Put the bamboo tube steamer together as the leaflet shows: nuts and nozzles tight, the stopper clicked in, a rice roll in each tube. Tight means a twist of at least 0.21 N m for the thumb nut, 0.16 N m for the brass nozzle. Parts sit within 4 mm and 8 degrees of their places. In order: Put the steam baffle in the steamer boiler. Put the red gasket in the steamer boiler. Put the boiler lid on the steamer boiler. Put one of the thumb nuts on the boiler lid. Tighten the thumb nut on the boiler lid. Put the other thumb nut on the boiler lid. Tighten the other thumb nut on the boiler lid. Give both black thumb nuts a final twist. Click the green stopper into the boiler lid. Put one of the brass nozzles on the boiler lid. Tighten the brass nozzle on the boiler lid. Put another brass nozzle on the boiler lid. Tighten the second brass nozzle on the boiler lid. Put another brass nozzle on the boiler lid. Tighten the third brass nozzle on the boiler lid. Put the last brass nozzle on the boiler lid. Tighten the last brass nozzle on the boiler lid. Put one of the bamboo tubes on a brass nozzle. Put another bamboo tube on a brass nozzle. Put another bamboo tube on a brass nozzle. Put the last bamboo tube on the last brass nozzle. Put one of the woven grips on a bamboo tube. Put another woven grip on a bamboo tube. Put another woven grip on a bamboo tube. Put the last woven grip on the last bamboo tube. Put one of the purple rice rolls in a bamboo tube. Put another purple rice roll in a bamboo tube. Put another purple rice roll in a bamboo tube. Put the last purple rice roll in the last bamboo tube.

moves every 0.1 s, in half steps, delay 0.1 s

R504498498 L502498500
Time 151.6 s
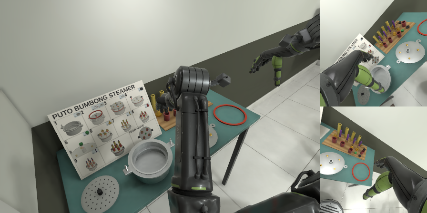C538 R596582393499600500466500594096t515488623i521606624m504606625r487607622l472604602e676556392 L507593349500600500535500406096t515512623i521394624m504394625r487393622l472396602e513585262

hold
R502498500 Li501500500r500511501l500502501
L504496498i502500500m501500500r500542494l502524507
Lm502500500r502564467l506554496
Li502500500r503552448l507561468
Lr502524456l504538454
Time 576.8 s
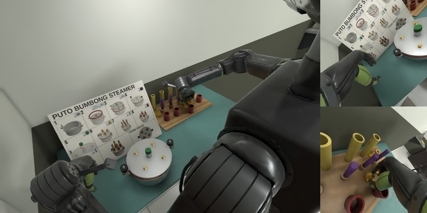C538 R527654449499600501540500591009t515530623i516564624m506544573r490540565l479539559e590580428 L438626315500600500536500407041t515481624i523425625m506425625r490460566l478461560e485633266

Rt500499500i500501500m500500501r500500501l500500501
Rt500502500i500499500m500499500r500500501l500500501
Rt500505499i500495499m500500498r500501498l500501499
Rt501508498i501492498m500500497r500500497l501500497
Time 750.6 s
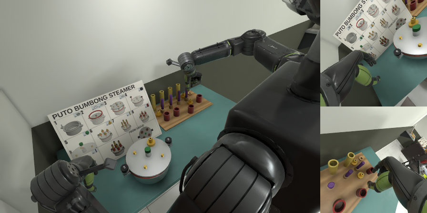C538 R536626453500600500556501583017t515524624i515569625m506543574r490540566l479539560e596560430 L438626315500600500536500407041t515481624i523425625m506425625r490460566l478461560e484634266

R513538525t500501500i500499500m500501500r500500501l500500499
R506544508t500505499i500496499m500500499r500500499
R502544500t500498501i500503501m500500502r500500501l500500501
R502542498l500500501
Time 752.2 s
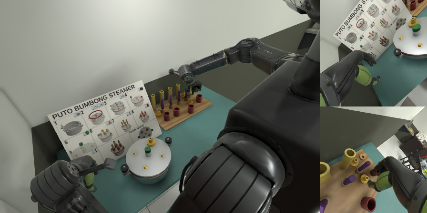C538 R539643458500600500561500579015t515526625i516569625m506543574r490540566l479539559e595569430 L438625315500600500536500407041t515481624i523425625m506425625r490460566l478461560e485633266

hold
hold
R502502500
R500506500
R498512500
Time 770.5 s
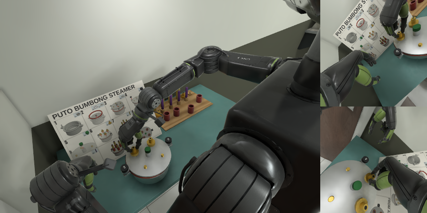C538 R465633351500600499414500450005t515532624i516561626m506544571r490540563l479539557e546567407 L438626315500600500536500407041t515481624i523425625m506425625r490460566l478461560e485633266

Rm500500497r500501498l500501498
hold
hold
Rm500500498r500501498l500500499
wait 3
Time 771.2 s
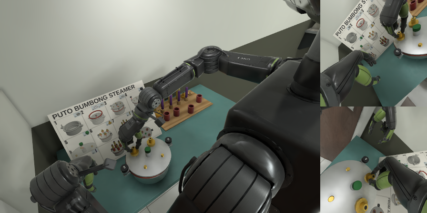C538 R465633351500600499414500450005t515532624i516561626m506544566r490542559l478540554e546567407 L438626315500600500536500407041t515481624i523425625m506425625r490460566l478461560e485633266

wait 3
Rt501504499i501496499m500500501r500500501l500500501
Rt500497500i500503500m500500502r500500502l500500502
Rt499495500i500505500m500500503r500499503
Rt495496500i504504500m500500503l500499502
Rt491500500i509500500r500500502
Rt488505500i512495500m500500502r500500502l501500502
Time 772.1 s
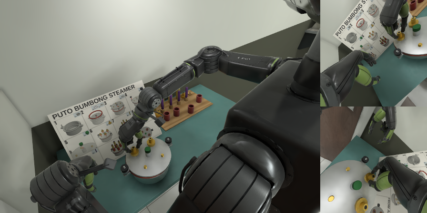C538 R465633351500600499414500450011t512528624i518565626m506544569r490541562l478540556e546567407 L438625315500600500536500407041t515481624i523425625m506425625r490460566l478461560e485633266

Rt490507500i510494500m500500502
Rt496507500i504493500
Rt503508500i498493499r500500501l500500501
Rt506508499i494492498m500500501
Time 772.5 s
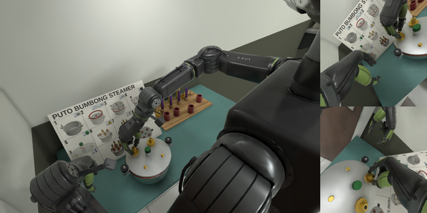C538 R465633351500600499414500450001t502535624i529558626m506544572r490541563l479540557e546567407 L438626315500600500536500407041t515481624i523425625m506425625r490460566l478461560e485633266

Rt506505500r500500501
Rt506503500i497496499l500500501
Ri497496499m500500501
Rt508503499i497497499
Rt509503498i496497498
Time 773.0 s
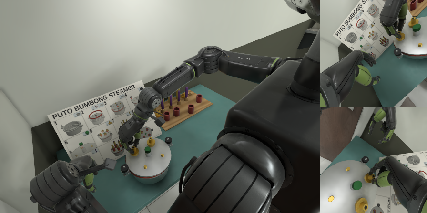C538 R465632351500600499414500449000t505537625i524556626m506544573r490541564l479540559e546567407 L438626315500600500536500407041t515481624i523425625m506425625r490460566l478461560e485633266

Rt510503498i495497498r500500501
Rt510504498i495496498
Rt510505498i495495498
hold
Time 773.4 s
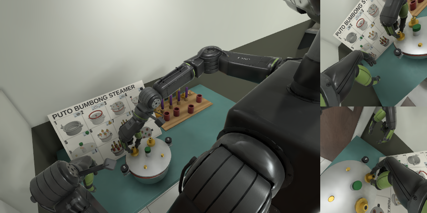C538 R465633351500600499414500449004t510533624i519559626m506544573r490541565l479540559e546567407 L438626315500600500536500407041t515481624i523425625m506425625r490460566l478461560e485633266

Rt505499500i498501500
Rt504497500i499504500
Rt503495500i499505500
R504498500t498496500i501504500
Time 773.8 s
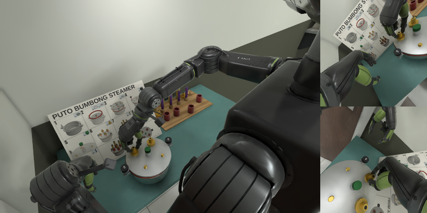C538 R465633351500600499414500449008t516531624i516562626m506544573r490541565l479540559e546567407 L438626315500600500536500407041t515481624i523425625m506425625r490460566l478461560e485633266

Rt492499500i507501500
Rt487503500i511497500
Rt487507500i512494500
Rt493507500i507493499
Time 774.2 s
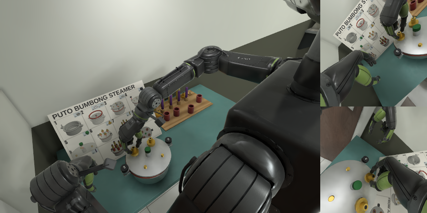C538 R466633351500600499414500450009t507530624i524563626m506544573r490541565l479540559e546567407 L438626315500600500536500407041t515481624i523425625m506425625r490460566l478461560e485633266

Rt500508500i501493499
Rt505508500i496492499
Rt506508499i495492498
Rt506504500i496496499
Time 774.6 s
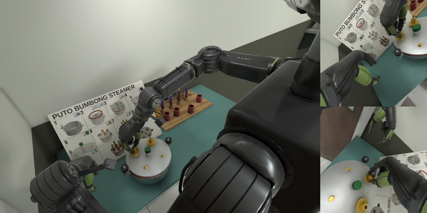C538 R466633351500600499414500450000t504538624i527555626m506544573r490541565l479540559e546567407 L438626315500600500536500407041t515481624i523425625m506425625r490460566l478461560e485633266

hold
Rt507502499i496498498
Rt508502499i496498499
Rt509502498i495498498
Rt509504499i495497499
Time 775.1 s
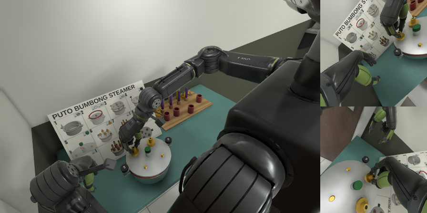C538 R466633351501600499414500449000t507535624i522557626m506544573r490541565l479540559e546567407 L438625315500600500536500407041t515481624i523425625m506425625r490460566l478461560e485633266

Rt508505498i495496498
Rt508506498
hold
Rt503504499i500496499
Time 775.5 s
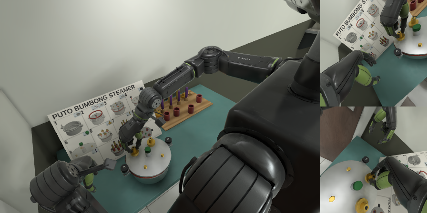C538 R466633350501600499414500449004t515533624i516560626m506544573r490541565l479540559e546567407 L438626315500600500536500407041t515481624i523425625m506425625r490460566l478461560e485633266

Rt501498500i499502500
Rt501495500i499505500
hold
Rt499496500i499503500
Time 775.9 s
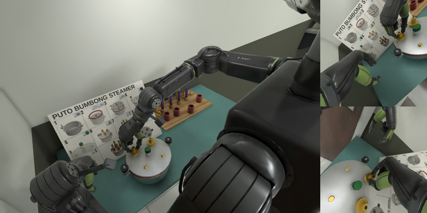C538 R465633351500600499414500449009t517530624i516563626m506544573r490541565l479540559e546567407 L438626315500600500536500407041t515481624i523425625m506425625r490460566l478461560e485633266

Ri500502500
hold
Ri500499500
Ri499500500
Rt499500500i499501500m500499501r500499501l500499501
Ri500501500
Rt500505500i501494500
hold
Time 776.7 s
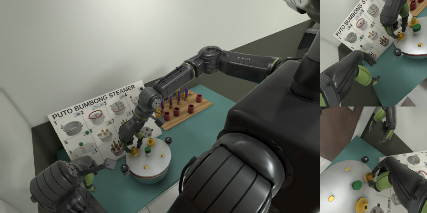C538 R465633351500600499414500450012t515527624i515565626m506544574r490540566l478539560e546567407 L438626315500600500536500407041t515481624i523425625m506425625r490460566l478461560e485633266

Ri500494500
Rt500504500i500499499
Rt499499500i500497499
Rt500504499i501492498m500500499r500500499l501500499
Ri501491498m500500497r500500497l501500497
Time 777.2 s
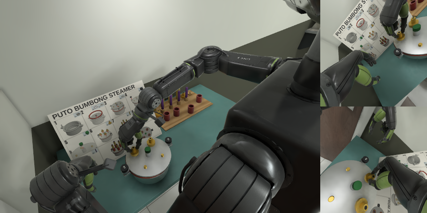C538 R465633351500600499414500449006t515531624i515562626m506543574r490540566l478539560e546567407 L438626315500600500536500407041t515481624i523425625m506425625r490460566l478461560e485633266

Rt500505499
Rm500500497r500500497
Rm500500497r500500497l500500498
Rm500500497r500500497l500500498
Rm500500497l500501498
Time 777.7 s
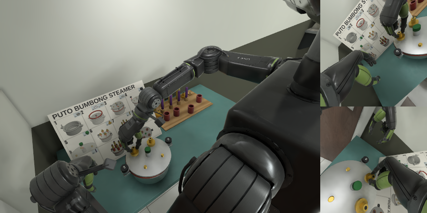C538 R465633351500600499414500449005t515532624i515560626m506544570r490540562l479539557e546567407 L438626315500600500536500407041t515481624i523425625m506425625r490460566l478461560e485633266

hold
Rm500500498r500501499l500501499
hold
hold
Rr499501499l500501499
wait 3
Rt500503499i500497499m500500501r500500501l500500501
Rt500496500i500504500m500500502r500500502l500500502
Rt499495500i501505500m500500503r500499503l500499502
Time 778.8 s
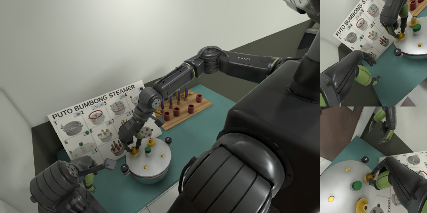C538 R465633351500600499414500450005t515532624i515561626m507544567r490541560l478541554e546567407 L438626315500600500536500407041t515481624i523425625m506425625r490460566l478461560e485633266

Rt494496500i505503500m500500503l501499502
Rt490501500i510499500m500500503r500500502l501500502
Rt488505500i512495500r500500502
Rt491507500i508493500m500500502r500500502
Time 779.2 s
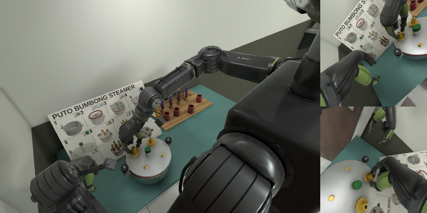C538 R466633351500600499414500450010t508529624i523564626m507544571r490541563l479540557e546567407 L438625315500600500536500407041t515481624i523425625m506425625r490460566l478461560e485633266

Rt497507500i502493500l500500501
Rt503508500i497492499r500500501
Rt506508499i495492498m500500501r500500501
Rt507505500i496495499l500500501
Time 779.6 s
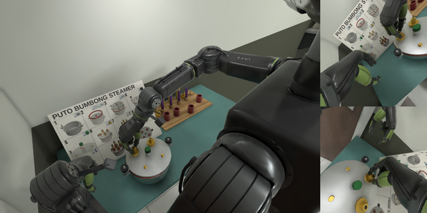C538 R466633351500600499414500450000t503537624i527555626m507544572r490541564l478541558e546567407 L438626315500600500536500407041t515481624i523425625m506425625r490460566l478461560e485633266

Rt506503500r500500501
Rt507503499i497497498
Rt508503499i496497498
Rt509503499i495497498m500500501
Rt510503499i495496498
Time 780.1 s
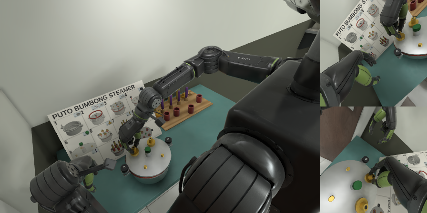C538 R466633351500600499414500449000t505536624i523557626m507544573r490540565l478541558e546567407 L438626315500600500536500407041t515481624i523425625m506425625r490460566l478461560e485633266

Rt510504498i495495498
Rt509505498
Rt508506498i498494498
Rt505499500i499501500
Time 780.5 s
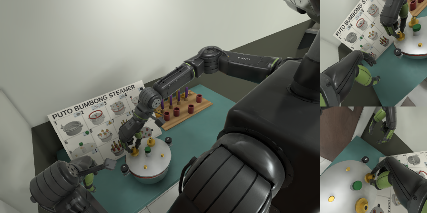C538 R465633351500600499414500449004t512533624i517560626m507544574r490541565l478541559e546567407 L438626315500600500536500407041t515481624i523425625m506425625r490460566l478461560e485633266

Rt504496500i499504500r500500501
Rt502495500i499505500
Rt497496500i502503500
Rt491500500i508500500
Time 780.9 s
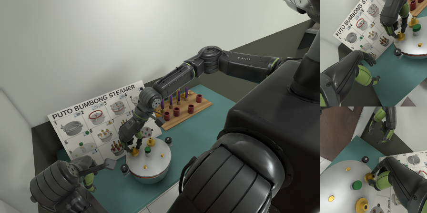C538 R466633351500600499414500450009t517530624i515563626m507544574r490540566l478541559e546567407 L438625315500600500536500407041t515481624i523425625m506425625r490460566l478461560e485633266

Rt487504500i512496500
Rt487507500i511494500
Rt494507500i505493499
Rt501508500i499493499
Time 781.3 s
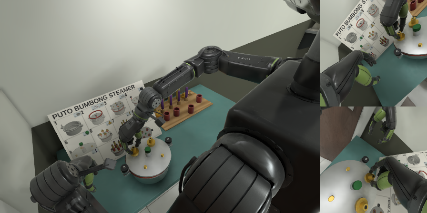C538 R466633351500600499414500450006t504531624i527561626m507544574r490540566l478541559e546567407 L438626315500600500536500407041t515481624i523425625m506425625r490460566l478461560e485633266

Rt506508499i496492498
Rt507505500i496494499
Ri497496499
Rt506503500i497497499
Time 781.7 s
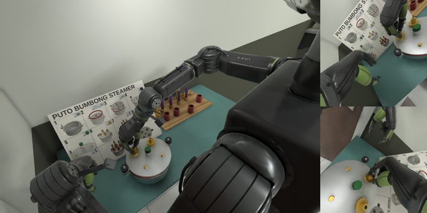C538 R466633351500600499414500450000t505537625i526555626m507544574r490540566l478541559e546567407 L438626315500600500536500407041t515481624i523425625m506425625r490460566l478461560e485633266

Rt506503499i496497498
Rt508503498i496497498
Rt509503498i495497498
Rt509504498i495496498
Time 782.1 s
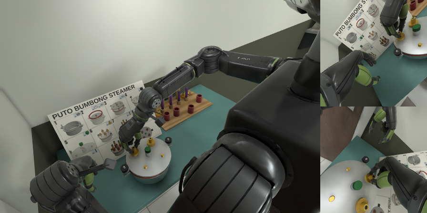C538 R466633351501600499414500449000t507535624i522557626m507544574r490540566l478541559e546567407 L438626315500600500536500407041t515481624i523425625m506425625r490460566l478461560e485633266

Rt509505499i495496499
hold
Rt504506498
Rt502502499i499497499
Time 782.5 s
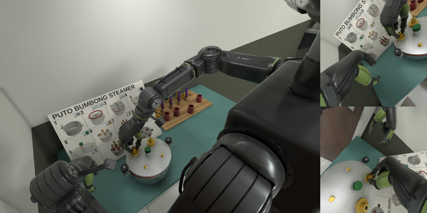C538 R466633350500600499414500449004t515533625i516560626m507544574r490540566l478541559e546567407 L438626315500600500536500407041t515481624i523425625m506425625r490460566l478461560e485633266

Rt502497499i499502499
Rt502494500i499505500
Rt501495500
hold
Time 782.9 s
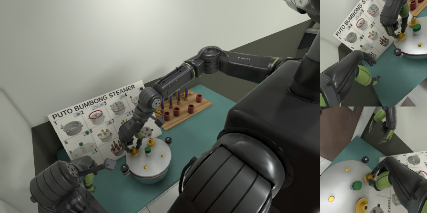C538 R465633351500600499414500449009t517530624i515563626m507544574r490540566l478541559e546567407 L438626315500600500536500407041t515481624i523425625m506425625r490460566l478461560e485633266

Rt499499500
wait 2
Ri500501499
Rt499500500i500502499l500499500
Ri500499499l501498501
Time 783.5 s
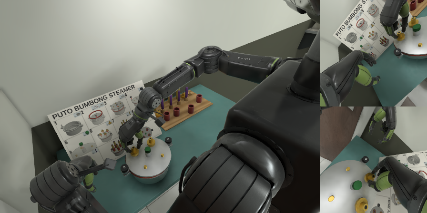C538 R466633351500600499414500450012t516528624i515564626m507544574r490540566l478541559e546567407 L438626315500600500536500407041t515481624i523425625m506425625r490460566l478461560e485633266

Rt499504500i500495500
Ri500496500
Rt500504500i500495500
Rt500503500i500499500
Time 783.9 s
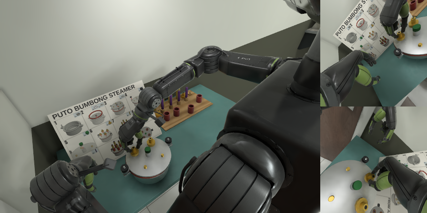C538 R465633351500600499414500450008t515530624i515562626m507544574r490540566l479539559e546567407 L438626315500600500536500407041t515481624i523425625m506425625r490460566l478461560e485633266

Rt500503501
Rt500499500i500497499
Rt500504499i501492498m500500498r500500498l500501499
Rm500500497r500500497l500500497
Rt500505498i501492498m500500497
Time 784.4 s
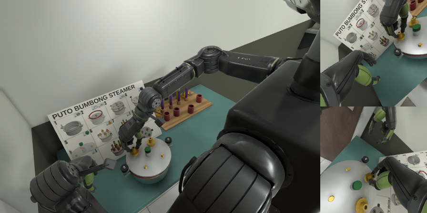C538 R465633351500600499414500450005t515532624i515561626m507544573r490540566l479539559e546567407 L438626315500600500536500407041t515481624i523425625m506425625r490460566l478461560e485633266

Rm500500497r500500497l500500497
Rm500500497r500500497
Rm500500497l501501498
Rm500500497r500501497l500501498
hold
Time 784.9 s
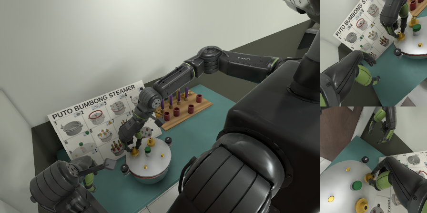C538 R465633351500600499414500450005t515532624i515560626m507544568r490540561l479540555e546567407 L438626315500600500536500407041t515481624i523425625m506425625r490460566l478461560e485633266

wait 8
Ri501495499m500500501r500500501l500500501
Rt500498500i500502500m500500502r500500502
Rt499495500i500505500m500500503r500500503l500500502
Rt496496500i504504500m500500503l500500502
Rt491499500i508500500r500500502l501499502
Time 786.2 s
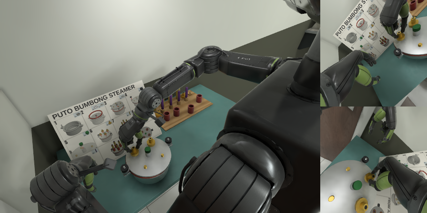C538 R466633351500600499414500450009t515530624i516564626m507544570r490541562l478540555e546567407 L438625315500600500536500407041t515481624i523425625m506425625r490460566l478461560e485633266

Rt488504500i512496500m500500502r500500502l501499502
Rt489506500i510494500m500500502
Rt496507500i505493500r500500502l500500501
Rt502508500i498493499l500500501
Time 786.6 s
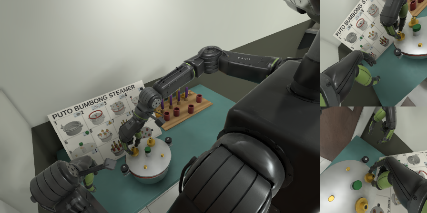C538 R466633351500600499414500450005t502533624i529560626m507544572r490541564l479539558e546567407 L438626315500600500536500407041t515481624i523425625m506425625r490460566l478461560e485633266

Rt506508499i495492498m500500501
Rt507505500
Ri497496499l500500501
Rt506503500i497497499
Rt507503499i496497498m500501501r500500501
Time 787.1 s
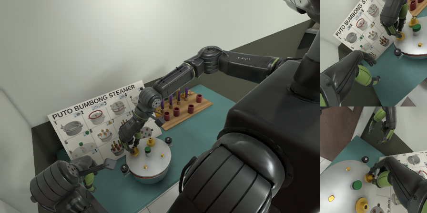C538 R466633351500600499414500450000t504537624i525555626m507544573r490541565l479539559e546567407 L438626315500600500536500407041t515481624i523425625m506425625r490460566l478461560e485633266

Rt509503498i496497498
Rt510503498i495497498
Rt510503498i495496498
Rt509505499i495495499
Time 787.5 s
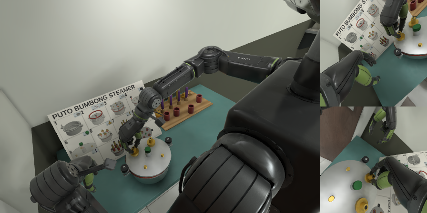C538 R466633351500600499414500449002t507535623i521558626m507545574r490541566l478539559e546567407 L438626315500600500536500407041t515481624i523425625m506425625r490460566l478461560e485633266

Rt508506499
Rt505499500i498501500
Rt504497500i499503500
Rt503495500i499505500
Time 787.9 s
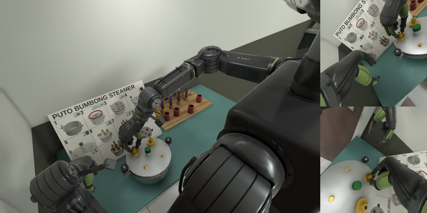C538 R465633351500600499414500449005t514533624i516561626m507545574r490541566l478539559e546567407 L438625315500600500536500407041t515481624i523425625m506425625r490460566l478461560e485633266

Rt499496500i501503500
Rt493498500i506501499
Rt487503500i511497500
Rt487506500i512494500
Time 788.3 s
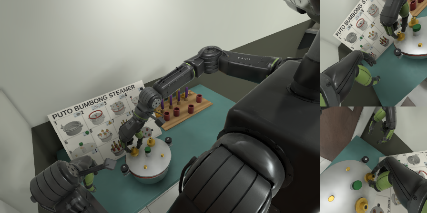C538 R466633351500600499414500450012t514528624i517564626m507545574r490541566l478539559e546567407 L438626315500600500536500407041t515481624i523425625m506425625r490460566l478461560e485633266

Rt492507500i508494500
Rt499508500i501493499
Rt505508499i496492498
Rt507508499i495492498
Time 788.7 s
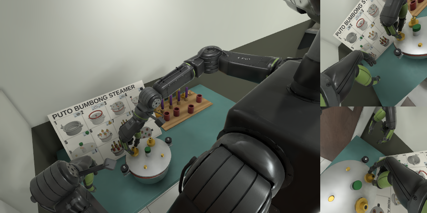C538 R466633351500600499414500450002t502535624i529558626m507545574r490541566l478539559e546567407 L438626315500600500536500407041t515481624i523425625m506425625r490460566l478461560e485633266

Rt506504500i496496499
Rt506503500
Rt507503499i497497498
Rt508503498i496497498
Rt508503498i495497498
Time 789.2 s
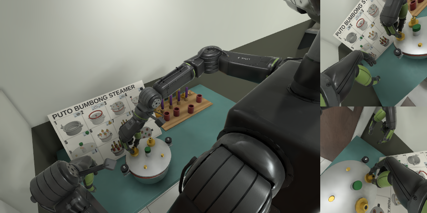C538 R466633351500600499414500449000t505537624i524556626m507545574r490541566l478539559e546567407 L438625315500600500536500407041t515481624i523425625m506425625r490460566l478461560e485633266

Rt509503498i495497498
Rt509504498i495495498
Rt509505499
Ri498494499
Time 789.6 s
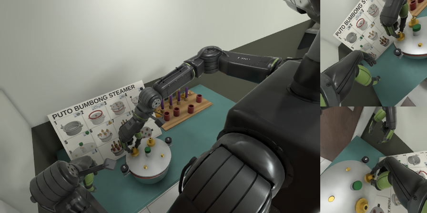C538 R465633351500600499414500449004t510534623i518559625m507545574r490541566l478539559e546567407 L438626315500600500536500407041t515481624i523425625m506425625r490460566l478461560e485633266

Rt504504499i500496499
Rt503499500i500501500
Rt502495500i499505500
hold
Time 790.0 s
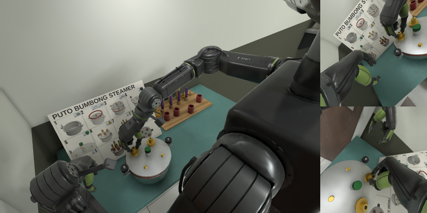C538 R465633351500600499414500449005t515533624i516561626m507545574r490541566l478539559e546567407 L438625315500600500536500407041t515481624i523425625m506425625r490460566l478461560e485633266

Rt500496500
hold
Rt499499500i501500500
Rt500501500i500500499
